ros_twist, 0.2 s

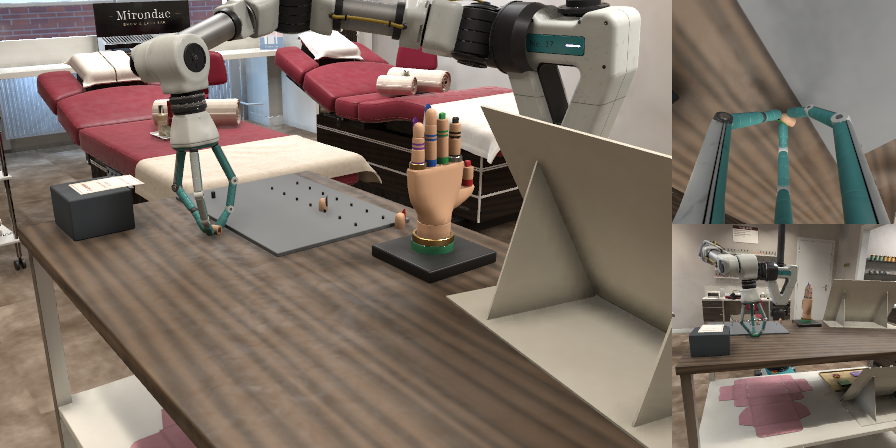R 631 -301 871, -5 11 -99, -40 91 13, 12, tips 0 -11 197, 12 5 198, -12 5 198. Base. Camera 1196 757 1285, -59 -74 -33, -78 63 -2

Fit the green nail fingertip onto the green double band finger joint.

twist: {linear: {x: -0.001, y: 0.000, z: 0.009}, angular: {x: 0.00, y: 0.00, z: 0.00}}
gripper: {position: 0.000}
thumb: {thumb_x: 0.000, thumb_y: 0.000, thumb_z: 0.000}
index: {index_x: 0.000, index_y: 0.000, index_z: 0.000}
middle: {middle_x: 0.000, middle_y: 0.000, middle_z: 0.000}
cmd_vel: {linear: {x: 0.000, y: 0.000}, angular: {z: 0.00}}
